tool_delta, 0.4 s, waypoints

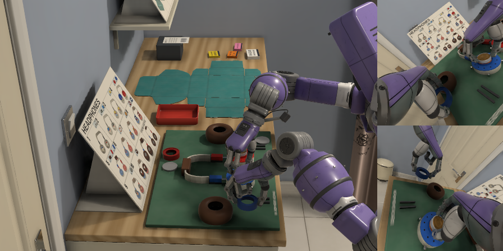R 127 922 1397, -3 100 -3, -72 -5 -69, 33, tips 15 22 124, 24 70 125, 6 70 125, -10 42 56. L 129 898 1215, -4 100 1, 96 5 -28, 47, tips 15 -15 124, 24 -76 125, 6 -77 125, -10 -43 56. Base. Camera 988, -1 48 87, 100 3 0

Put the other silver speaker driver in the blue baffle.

R497500502500500500485t501514497i499493498m500494498r500500501 L500500500500500500485t501485498i499507499m500508498r500501500 B500500500
